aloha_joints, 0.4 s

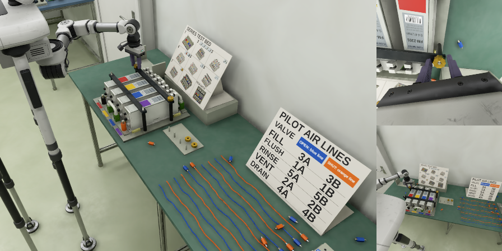R joints -68 92 83 113 85 96 114, 682 95 152, 0 0 -100, -35 94 0, 37. Torso joints 687. Base. Camera 53 -1466 1082, 41 65 -64, 85 -53 1
[-1.195, 1.612, 1.444, 1.973, 1.486, 1.675, 1.995, 0.34, 0.687, 0.000, 0.000, 0.000]

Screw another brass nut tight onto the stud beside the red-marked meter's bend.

[-1.194, 1.638, 1.461, 1.967, 1.466, 1.651, 1.019, 0.34, 0.687, 0.000, 0.000, 0.000]
